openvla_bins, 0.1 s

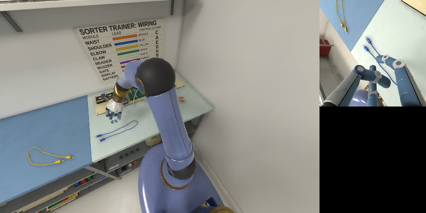R -297 79 641, -47 78 42, 67 0 75, 26, tips 0 28 102, 15 9 146, -15 9 146. Base. Camera 654, 0 -64 -77

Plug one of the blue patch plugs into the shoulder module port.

124 143 128 122 124 139 47 128 128 128 128 128 128 128 128 128 128 128 128
